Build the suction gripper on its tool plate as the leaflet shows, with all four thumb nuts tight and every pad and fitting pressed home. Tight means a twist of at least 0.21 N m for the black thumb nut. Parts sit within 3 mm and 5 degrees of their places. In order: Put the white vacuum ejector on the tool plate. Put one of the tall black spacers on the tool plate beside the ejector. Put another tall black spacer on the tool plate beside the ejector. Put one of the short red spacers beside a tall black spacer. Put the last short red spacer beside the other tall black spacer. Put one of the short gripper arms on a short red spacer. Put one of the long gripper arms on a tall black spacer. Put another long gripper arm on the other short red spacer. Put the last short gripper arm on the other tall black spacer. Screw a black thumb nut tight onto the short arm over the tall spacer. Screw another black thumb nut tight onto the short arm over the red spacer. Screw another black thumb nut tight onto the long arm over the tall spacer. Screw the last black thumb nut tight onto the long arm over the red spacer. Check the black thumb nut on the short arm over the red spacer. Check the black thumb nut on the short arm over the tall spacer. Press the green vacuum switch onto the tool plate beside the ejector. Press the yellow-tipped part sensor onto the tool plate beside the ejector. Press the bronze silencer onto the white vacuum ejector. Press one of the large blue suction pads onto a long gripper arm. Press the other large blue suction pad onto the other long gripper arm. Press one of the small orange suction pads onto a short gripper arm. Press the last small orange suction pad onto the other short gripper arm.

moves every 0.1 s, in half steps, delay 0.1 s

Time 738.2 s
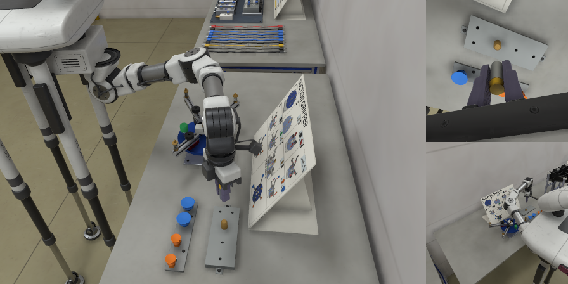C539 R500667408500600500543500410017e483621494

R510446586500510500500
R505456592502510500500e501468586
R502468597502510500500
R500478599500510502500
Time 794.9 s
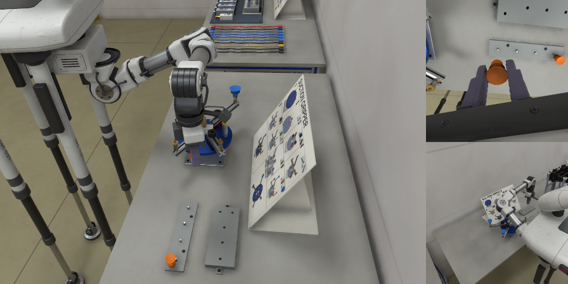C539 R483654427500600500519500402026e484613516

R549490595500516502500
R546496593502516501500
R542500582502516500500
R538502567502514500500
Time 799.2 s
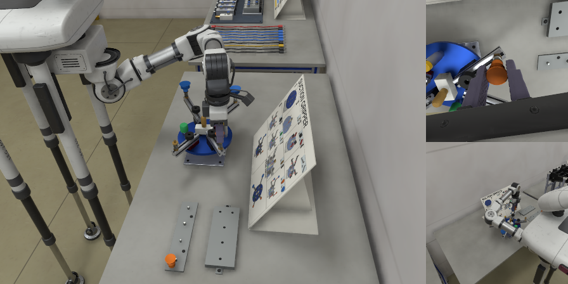C539 R498662457500600500500500400026e485622544

R500508500
R500510500
R500512500
R500500500
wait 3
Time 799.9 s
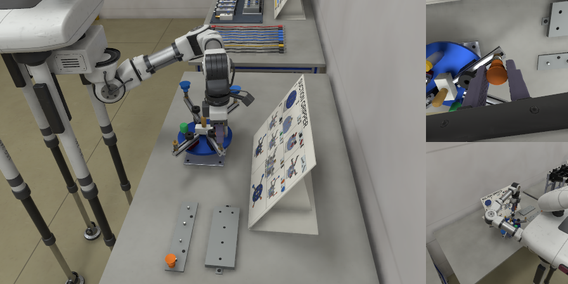C539 R498662457500600500500500400026e485622544

hold
hold
R498500500500500500515
hold
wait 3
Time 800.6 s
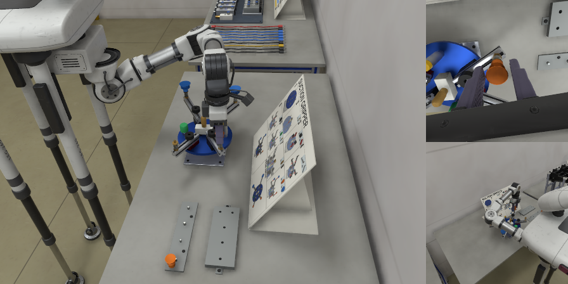C539 R498662457500600500500500400041e485622544

hold
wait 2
R500478500
R499458494
R489448472
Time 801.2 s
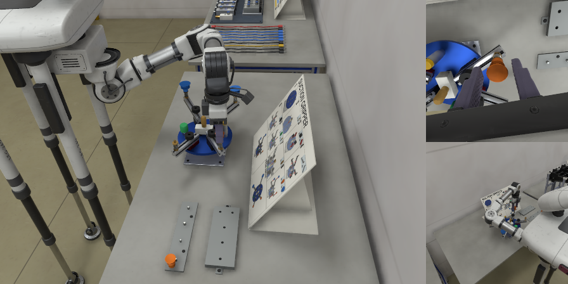C539 R498658457500600500500500400041e484620544

R478458446500498500500
R468480422500496500500
R462506408500494500500
R459520405500494500500
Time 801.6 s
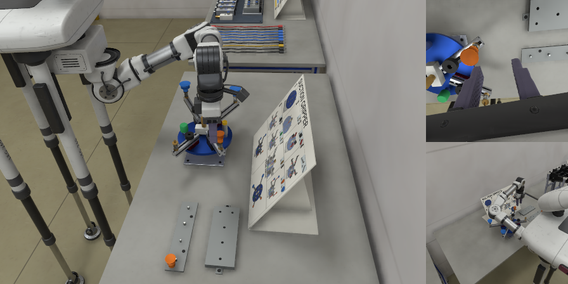C539 R493653445500600500502500400041e485616534

R460526407500494500500
R462530407498494500500
R464532408498494500500
R466534407500494500500
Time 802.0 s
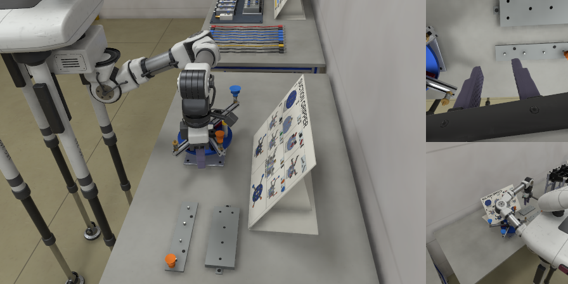C539 R485658426500600501506501400041e486616516

R464536408500494498500
R462538408498494499500
R462538408498494499500
R460538409500494500500
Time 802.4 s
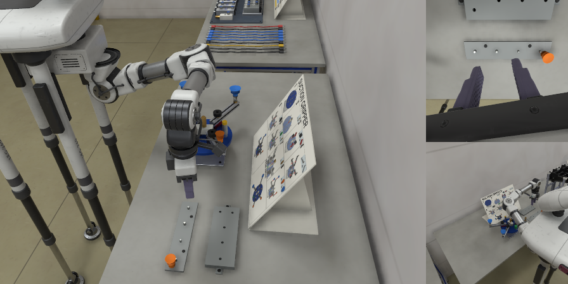C539 R477666407500600500511500401041e484619498

R459540411500494500500
R459542411498494500500
R462544415498494499500
R467560428
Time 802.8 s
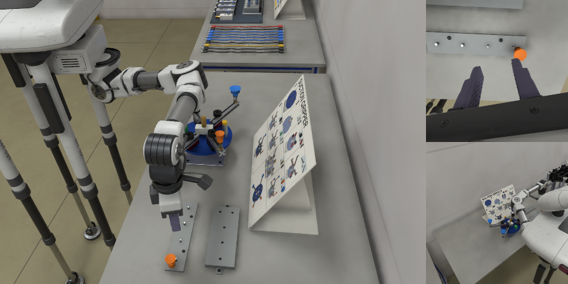C539 R468675386500600501515501401041e476625475

R478576446498498500500
R490582469498498500500
R499574488
R500556498
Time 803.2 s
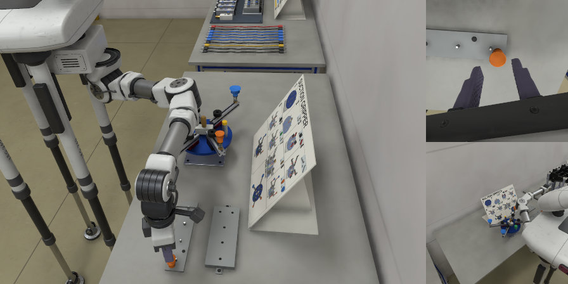C539 R465691378500600500517500401041e473633468

R500540502500500500500
R502526501
R502520500
R500514500
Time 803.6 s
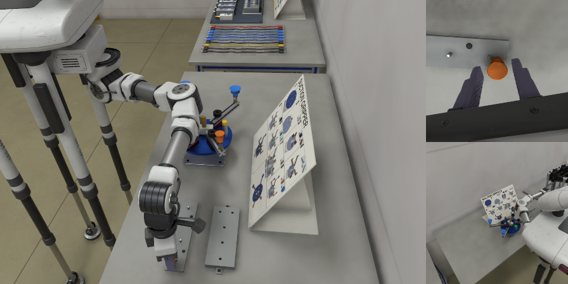C539 R465697378500600500517500401041e474636468

R500510498
R500506498
R500504498
R500504500
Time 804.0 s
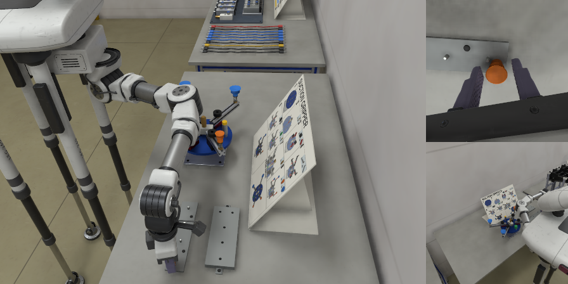C539 R465699378500600500517500401041e474637468

hold
hold
hold
R500500500500500500491
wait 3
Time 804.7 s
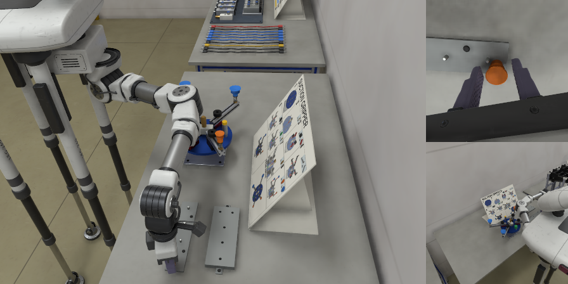C539 R465699378500600500517500401041e474637468

hold
hold
R500500502500500500468
hold
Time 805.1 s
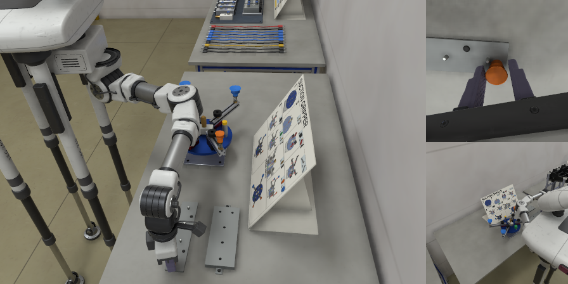C539 R465699378500600500517500401026e474637468

R500500500
hold
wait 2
R500478502
R500454502
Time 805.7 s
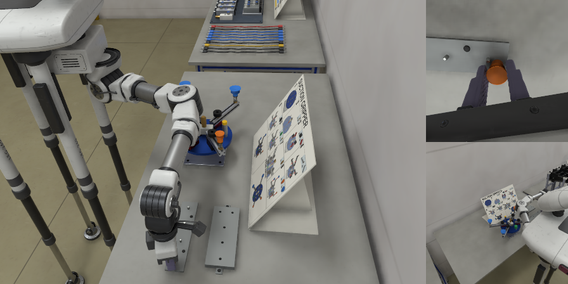C539 R465698378500600500517500401026e474637468

R502424501
R503408503
R500402515500502500500
R496408532500504500500
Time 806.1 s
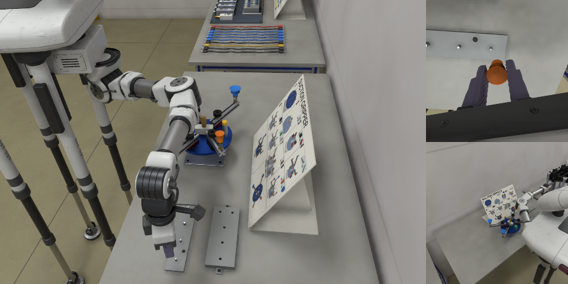C539 R465683379500600500517500401026e473631469

R497422554500508500500
R500436572502510500500
R497452585502512500500
R495462594502512501500
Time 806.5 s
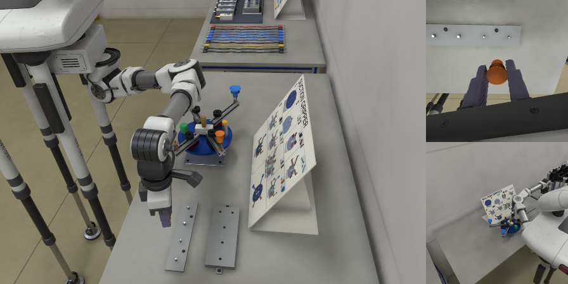C539 R465667393501600500510500400026e478620482

R496468598500512502500
R499470595500512502500
R499470595502512501500
R498470598502512501500
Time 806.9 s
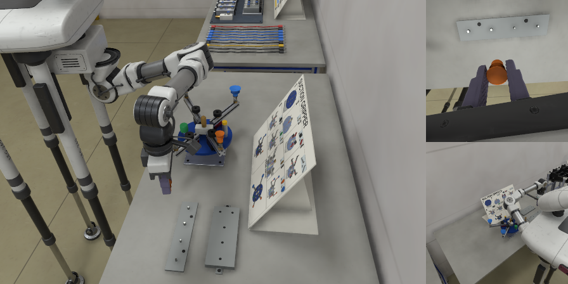C539 R464661410500600499502499400026e482617496

R495470600502512500500
R495472602500512500500
R498478604500512502500
R502486605502512501500
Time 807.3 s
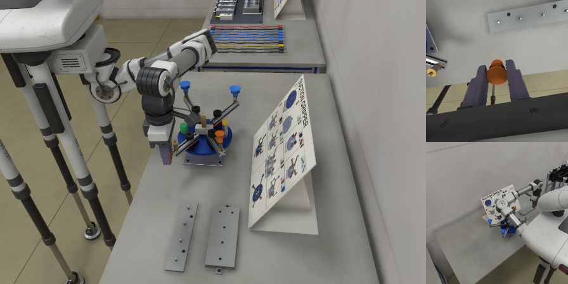C539 R463654434501600499493499400026e485615520

R504492604502512501500
R501498601502512501500
R498504591500510502500
R498506575500508500500
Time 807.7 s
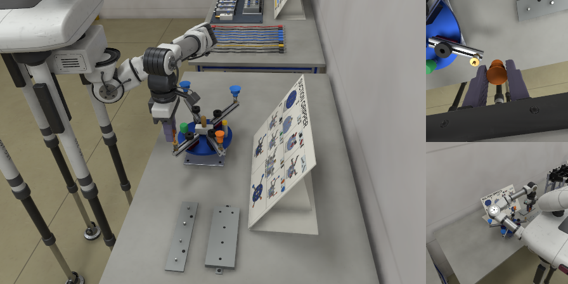C539 R464653452501600500485500401026e485617535

R499510552
R499514529
R499516513500502502500
R499514504
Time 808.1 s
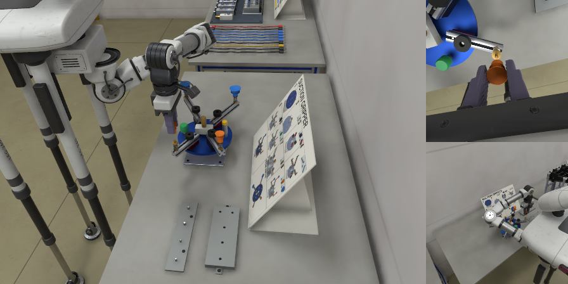C539 R463656462500600500482500402026e484621546

R500512500
R500510498
R500508498
hold
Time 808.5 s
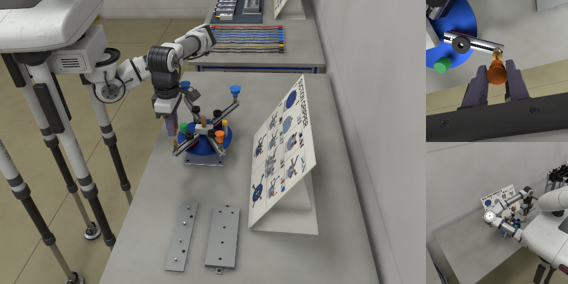C539 R463658462500600500482500402026e484622547

R500502500
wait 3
R500502500
R500506500
R500508500
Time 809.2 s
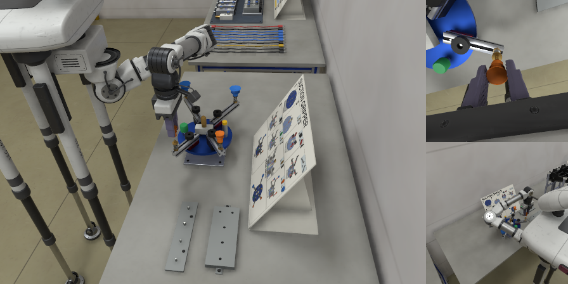C539 R463659462500600500482500402026e484623547

R502510500
R502510500
R500510500
R500508500
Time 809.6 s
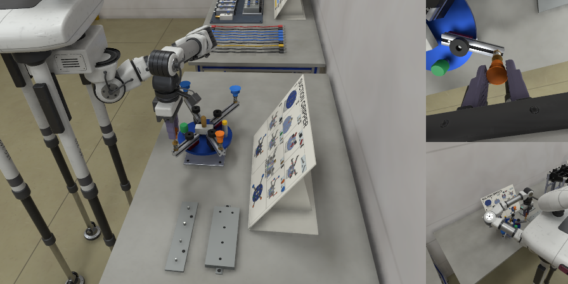C539 R463661462500600500482500402026e484624547

R500506500
R500506500
R500506500
R500506500
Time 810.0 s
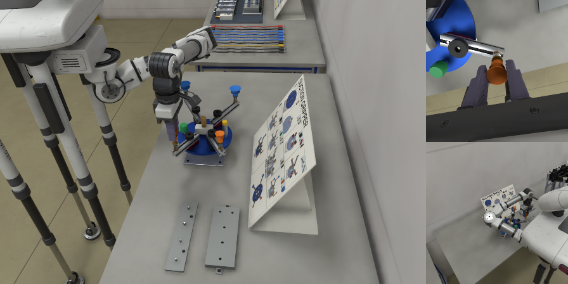C539 R463662462500600500482500402026e485625547

R500506500
R500506502
R500506502
R499506502
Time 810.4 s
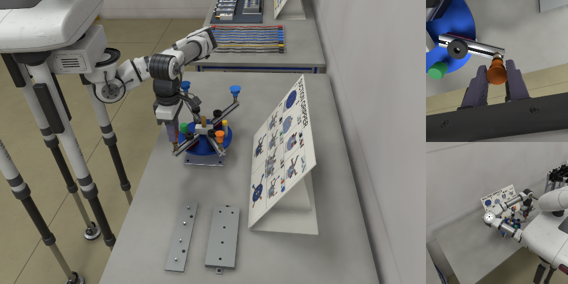C539 R463663462500600500482500402026e485625547

hold
R500506502
R500506500502500500500
R500506500
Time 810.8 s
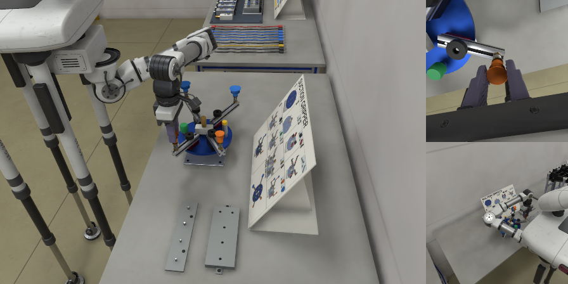C539 R463664462500600499482499402026e485626548

R500506500
R500504500
R500504500
R500504500
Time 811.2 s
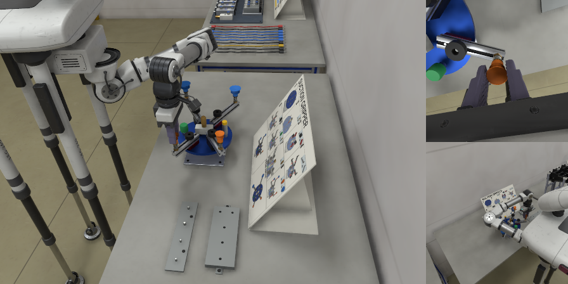C539 R463665462500600500482500402026e485626547

R500506500
hold
R500510500
hold
R500500500
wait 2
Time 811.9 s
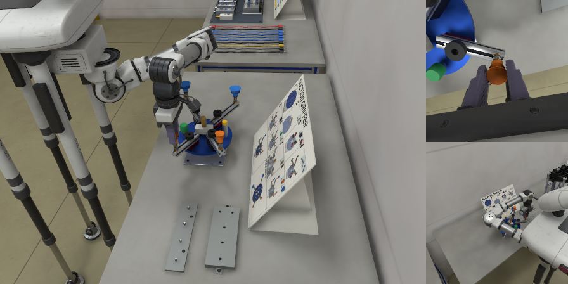C539 R463665462500600501482501402026e485626547

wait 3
R500500500500500500516
hold
hold
R500500500498500500500
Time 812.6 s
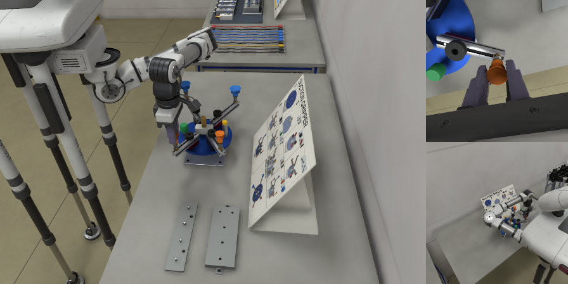C539 R463665462500600501482501402026e485626547

hold
hold
hold
hold
R500484500e491474504
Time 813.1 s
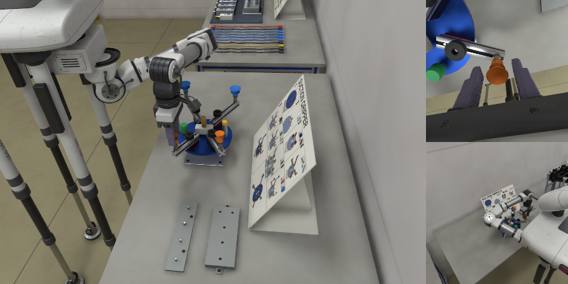C539 R463665462500600500482500402042e485626547

R500466502500500500504e482448509
R500442500
R501424498500500500512
R501414498
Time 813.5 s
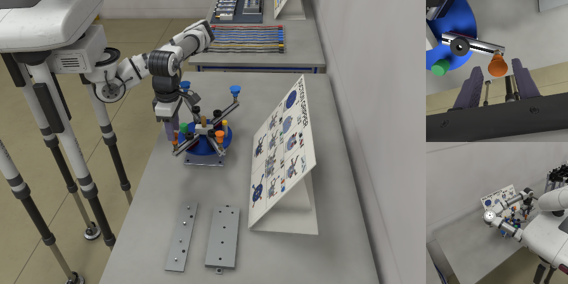C539 R463659462500600500482500402042e482618548

R502412500500500500520
R499422502
R499436502500500500503
R499456502
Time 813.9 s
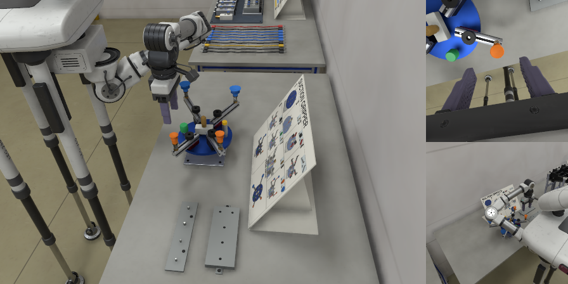C539 R463639462500600500482500402066e479610546

R498470500
R500486500
hold
R500500500
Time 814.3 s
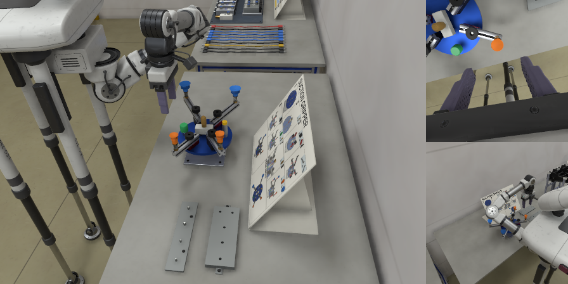C539 R463634462500600500482500402066e479608545

hold
hold
hold
hold
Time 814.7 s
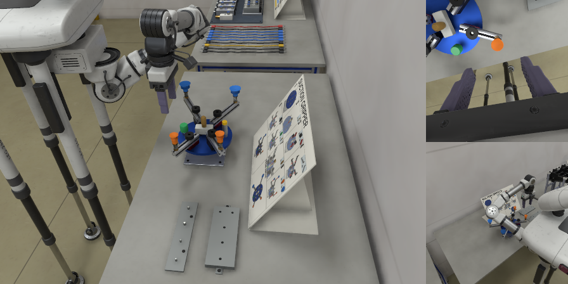C539 R463634462500600500482500402066e479608545

hold
hold
hold
hold
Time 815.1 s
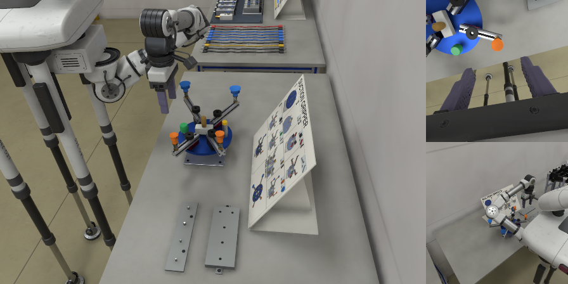C539 R463634462500600500482500402066e479608545

done
